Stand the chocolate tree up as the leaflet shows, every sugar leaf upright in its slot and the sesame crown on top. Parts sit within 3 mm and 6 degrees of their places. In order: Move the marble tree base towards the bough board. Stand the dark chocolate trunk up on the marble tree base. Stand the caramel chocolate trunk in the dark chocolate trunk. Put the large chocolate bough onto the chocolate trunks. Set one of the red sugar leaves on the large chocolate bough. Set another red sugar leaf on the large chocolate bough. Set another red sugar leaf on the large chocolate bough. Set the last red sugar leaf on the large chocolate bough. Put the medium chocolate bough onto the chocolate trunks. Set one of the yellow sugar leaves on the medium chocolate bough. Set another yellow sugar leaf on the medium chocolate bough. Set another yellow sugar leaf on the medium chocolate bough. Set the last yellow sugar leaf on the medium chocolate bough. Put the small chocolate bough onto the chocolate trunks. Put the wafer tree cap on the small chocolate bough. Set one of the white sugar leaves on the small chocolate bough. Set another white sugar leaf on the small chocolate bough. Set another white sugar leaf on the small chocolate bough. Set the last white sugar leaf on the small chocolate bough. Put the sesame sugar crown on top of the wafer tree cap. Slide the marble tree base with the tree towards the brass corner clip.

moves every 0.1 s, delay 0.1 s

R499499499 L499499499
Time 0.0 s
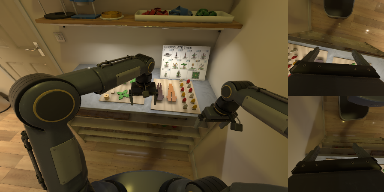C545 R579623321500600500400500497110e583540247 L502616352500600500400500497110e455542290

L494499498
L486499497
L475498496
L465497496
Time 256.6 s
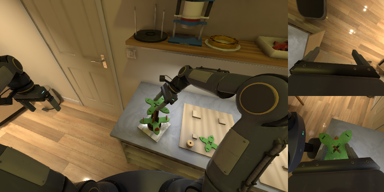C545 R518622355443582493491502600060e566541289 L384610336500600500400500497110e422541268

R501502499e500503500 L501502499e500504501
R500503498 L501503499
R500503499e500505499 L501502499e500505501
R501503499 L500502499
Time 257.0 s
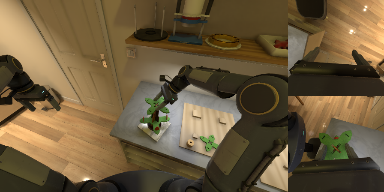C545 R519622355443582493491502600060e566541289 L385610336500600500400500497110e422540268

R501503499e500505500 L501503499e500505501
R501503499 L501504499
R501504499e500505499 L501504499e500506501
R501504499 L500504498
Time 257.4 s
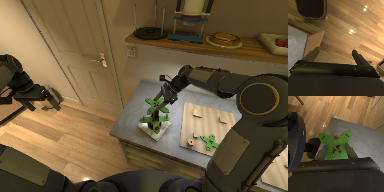C545 R519623355443582493490502600060e566541289 L385610336500600500400500497110e422541268

R500504499e500506500 L500504498e500506501
R500504499 L501504499
R501504499e500506499 L501504499e500506501
R501504499 L501504499
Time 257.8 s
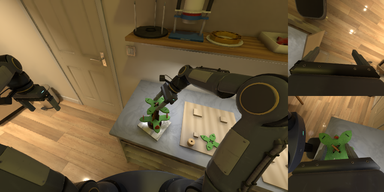C545 R518623355443582493490502600060e566541289 L385610336500600500400500497110e422541268

R501504499e500506499 L500504499e500507501
R500504499 L500504499
R500505499e500507499 L501505499e500507501
R500505499 L501505499
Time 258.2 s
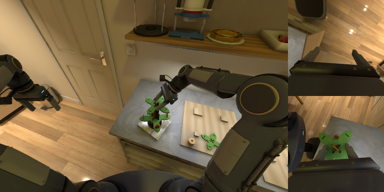C545 R518623355443582493490502600060e566542289 L384610336500600500400500497110e422541269

R501505499e501507499 L501505499e500507500
R501504499 L500504499
R501505499e500506499 L500505498e500507501
R501505499 L501504499
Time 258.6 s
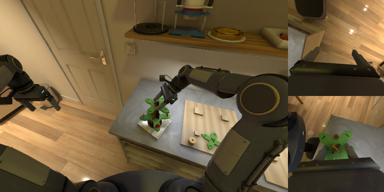C545 R518623355443582493490502600060e566542289 L384610336500600500400500497110e422541269

R501505498e500507499 L501505499e500507500
R501504499 L501504499
R500505499e500507500 L501505498e500507501
R500504499 L501504499
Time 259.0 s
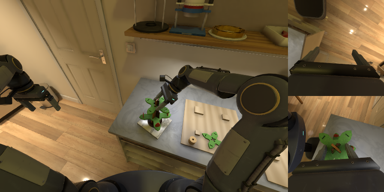C545 R519623355443582493490502600060e566542289 L385610336500600500400500497110e422541268

R501504499e500506499 L500505499e500507501
R501504499 L500504499
R501505499e500506500 L501504499e500507501
R500504499 L501504499
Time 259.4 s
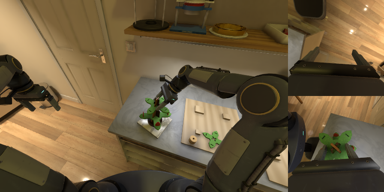C545 R519623355443582493490502600060e566541289 L384610336500600500400500497110e422541269

R501504499e500506500 L501504499e500506501
R501503499 L500504499
R501504499e500505499 L500504499e500506501
R500503499 L501503499
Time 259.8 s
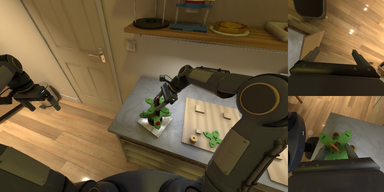C545 R519622355443582493490502600060e566541289 L384610337500600500400500497110e422541269

R500504499e500505500 L501503499e500505500
R501503499 L501503499
R501503499e500505500 L500503498e500505500
R500502499 L501502499
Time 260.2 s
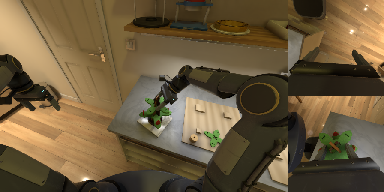C545 R519623355443582493490502600060e566541289 L385610336500600500400500497110e422541268

R500503499 L501503499
R501502499e500503500 L501502499e500504501
R501502499 L500502499
R501501499 L500501499
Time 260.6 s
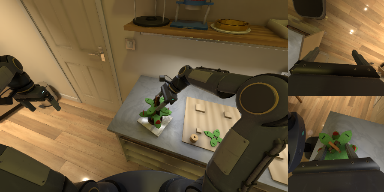C545 R518623355443582493490502600060e566541289 L385610336500600500400500497110e422540269

R500501499e500503500 L501502499e500503501
R500502499
R501501499 L501501499
R501500499
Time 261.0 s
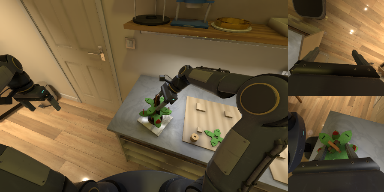C545 R518622355443582493490502600060e566541289 L385610337500600500400500497110e422540268

R501501499 L500501498
hold
hold
hold
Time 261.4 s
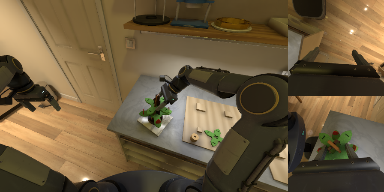C545 R519623355443582493490502600060e566541289 L384610336500600500400500497110e422540268

hold
hold
R500500499
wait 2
R501500499
R501501499
hold
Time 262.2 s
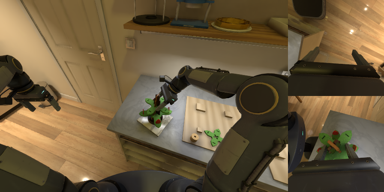C545 R519623355443582493490502600060e566541290 L384610336500600500400500497110e422540268

hold
R501500499
hold
R500501499
hold
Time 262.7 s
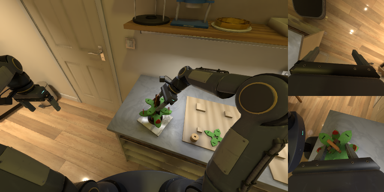C545 R519624355443582493491502600060e566541290 L384610336500600500400500497110e422540268

R501499499
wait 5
R500499499500500500514
R500499498
hold
hold
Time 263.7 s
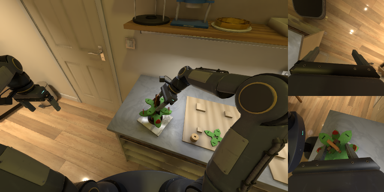C545 R518624355443582493490502600060e566541290 L384610336500600500400500497110e422540268

hold
hold
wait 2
L501498499
R501495499e500495500 L501494499e500495501
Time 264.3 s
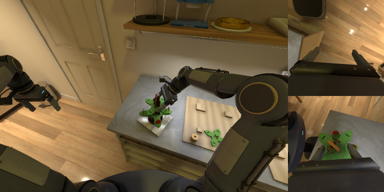C545 R518624355443582493490502600074e566541290 L384610336500600500400500497110e422540268

R501487499e500487500 L501487499e500487501
R501479499e500480500 L500479499e500480501
R500474499e500478499 L500473499e500478500
R500472499e500478498 L501472499e500478500
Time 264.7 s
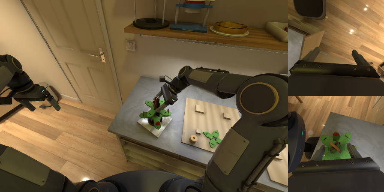C545 R519623355443582493491502600074e566542289 L384610336500600500400500497110e422542268

R500475499e500478499 L501475498e500479500
R501479499e500479500 L501479499e500479501
R501479499e500479501 L500479499e500479501
R501480499e500479501 L501479499e500479501
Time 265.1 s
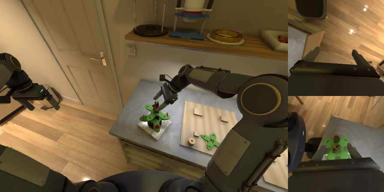C545 R519622355443582493490502600074e566542289 L385609336500600500400500497110e422541268

R501483499e499480502 L501482499e500479501
R500490499e499485503 L501490499e500484502
hold
hold
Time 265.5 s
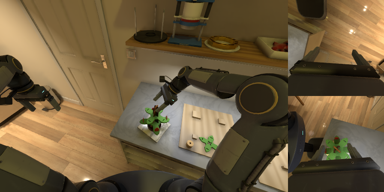C545 R518624355443582493491502600074e566541290 L385611336500600500400500497110e422540269

hold
R501498499501500500500
hold
R506500498
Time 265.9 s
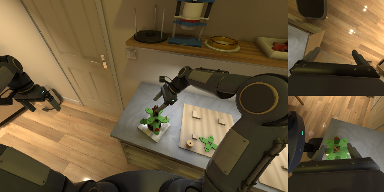C545 R519624355443582493491501600074e566541289 L385610336500600500400500497110e422540269

R515501498500500499500
R528502496500501497500
R539503495499501496500
R546504494499501496500
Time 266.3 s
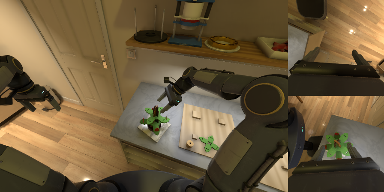C545 R527625354445583494491502600074e568541288 L385610336500600500400500497110e422540268

R547503494500502496500
R547503494500502495500
R545503493499501495500
R545504494499501494500 L500499499
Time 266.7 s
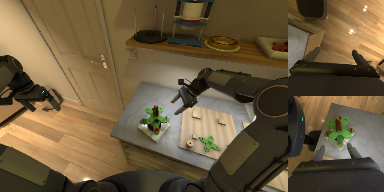C545 R549627352451587494494503600074e573541285 L385610336500600500400500497110e422540269

R546506494499502492500
R547508493499503491500
R547509493499503490500
R546509493499503489500
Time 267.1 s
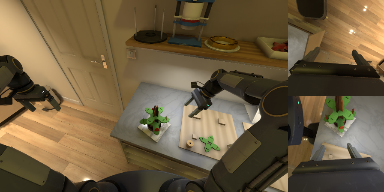C545 R569630349462592495498505600074e575541284 L384610336500600500400500497110e422540269

R546510494499503489500
R546511494499503489500
R547511493498503489500
R548510493498503489500
